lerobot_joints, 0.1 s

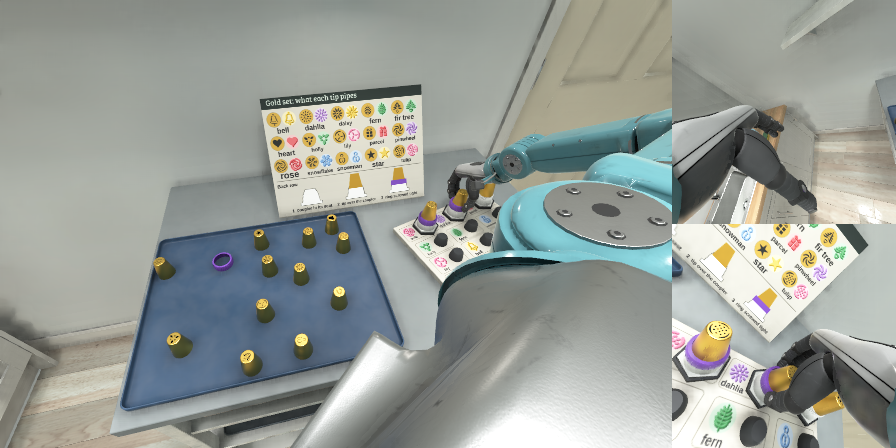R joints 85 115 -119 87 84 -16 18, 214 -717 886, -1 0 -100, 79 -61 0, 38, tips 15 19 124, 22 72 125, 4 71 126. L joints 124 26 -54 64 67 -115 31, 521 226 1426, 0 0 -100, -100 0 0, 96, tips 15 12 123, 21 -106 124, 4 -106 125. Torso joints 346. Base. Head -52 46. Camera 105 -63 1403, 43 -55 -72, -79 -62 0
{"right_j1.pos": 84.6, "right_j2.pos": 114.9, "right_j3.pos": -118.8, "right_j4.pos": 87.2, "right_j5.pos": 84.0, "right_j6.pos": -15.6, "right_j7.pos": 18.0, "right_grip.pos": 39, "right_thumb_x.pos": 15.4, "right_thumb_y.pos": 18.9, "right_thumb_z.pos": 124.3, "right_index_x.pos": 21.6, "right_index_y.pos": 72.0, "right_index_z.pos": 125.2, "right_middle_x.pos": 4.5, "right_middle_y.pos": 71.2, "right_middle_z.pos": 125.7, "left_j1.pos": 124.1, "left_j2.pos": 25.5, "left_j3.pos": -53.5, "left_j4.pos": 64.1, "left_j5.pos": 67.0, "left_j6.pos": -115.3, "left_j7.pos": 30.8, "left_grip.pos": 100, "left_thumb_x.pos": 15.2, "left_thumb_y.pos": 12.0, "left_thumb_z.pos": 123.1, "left_index_x.pos": 21.2, "left_index_y.pos": -105.7, "left_index_z.pos": 124.2, "left_middle_x.pos": 4.1, "left_middle_y.pos": -106.2, "left_middle_z.pos": 125.3, "t1.pos": 345.7, "forward.pos": 0.0, "left.pos": 0.0, "turn_left.pos": 0.0, "pan.pos": -52.0, "tilt.pos": 46.0}

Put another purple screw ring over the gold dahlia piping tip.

{"right_j1.pos": 88.1, "right_j2.pos": 115.8, "right_j3.pos": -119.8, "right_j4.pos": 90.6, "right_j5.pos": 61.0, "right_j6.pos": -21.3, "right_j7.pos": 46.1, "right_grip.pos": 24, "right_thumb_x.pos": 17.6, "right_thumb_y.pos": 37.0, "right_thumb_z.pos": 120.9, "right_index_x.pos": 20.3, "right_index_y.pos": 59.5, "right_index_z.pos": 122.3, "right_middle_x.pos": 4.1, "right_middle_y.pos": 65.2, "right_middle_z.pos": 123.5, "left_j1.pos": 124.1, "left_j2.pos": 25.6, "left_j3.pos": -53.5, "left_j4.pos": 64.1, "left_j5.pos": 67.0, "left_j6.pos": -115.3, "left_j7.pos": 30.8, "left_grip.pos": 100, "left_thumb_x.pos": 15.2, "left_thumb_y.pos": 12.0, "left_thumb_z.pos": 123.1, "left_index_x.pos": 21.2, "left_index_y.pos": -105.7, "left_index_z.pos": 124.2, "left_middle_x.pos": 4.1, "left_middle_y.pos": -106.2, "left_middle_z.pos": 125.3, "t1.pos": 345.6, "forward.pos": 0.0, "left.pos": 0.1, "turn_left.pos": 0.0, "pan.pos": -52.0, "tilt.pos": 46.0}
